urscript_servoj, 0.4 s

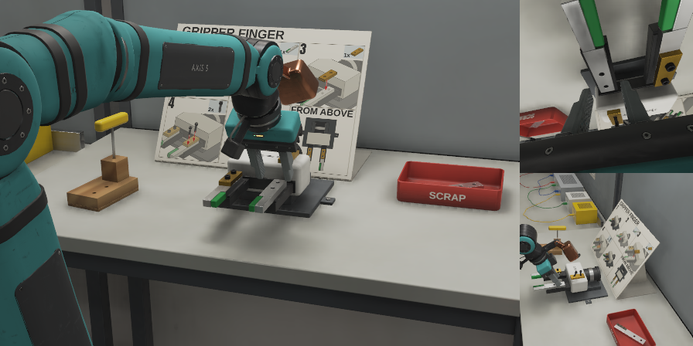R joints 12 -20 122 4 50 -10, 546 -91 93, 47 -4 -88, 8 100 -1, 38. Base. Camera -666 -395 536, 91 25 -34, 26 -97 -2
servoj([0.2108, -0.3434, 2.1306, 0.0719, 0.8680, -0.1685])
rq_move(166)
set_base([0.000, 0.000, 0.0000])

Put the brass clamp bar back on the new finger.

servoj([0.2367, -0.4288, 2.2459, 0.2530, 0.4931, -0.3281])
